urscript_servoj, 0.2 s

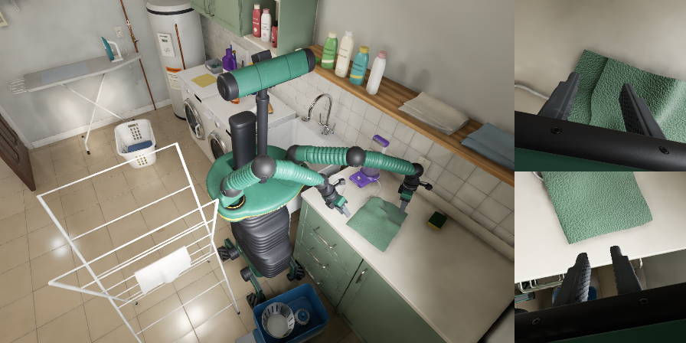R joints -10 33 51 110 -72 25 13, 421 232 1035, 38 44 -81, 91 0 42, 28. L joints 21 62 -41 60 44 64 -40, 534 580 952, 14 5 -99, 36 -93 1, 52. Torso joints 668. Base. Camera 874 -567 2173, -59 38 -72, 55 84 -1
servoj([-0.1779, 0.5838, 0.8847, 1.9140, -1.2533, 0.4415, 0.2218]) # right
rq_move(191) # right
servoj([0.3676, 1.0794, -0.7182, 1.0459, 0.7712, 1.1124, -0.6951]) # left
rq_move(134) # left
set_torso([0.668])
set_base([0.000, 0.000, 0.0000])

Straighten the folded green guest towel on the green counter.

servoj([-0.1789, 0.5846, 0.8844, 1.9132, -1.2534, 0.4423, 0.2218]) # right
servoj([0.4541, 1.2066, -0.6855, 0.8142, 0.7552, 1.2365, -0.6765]) # left
rq_move(131) # left
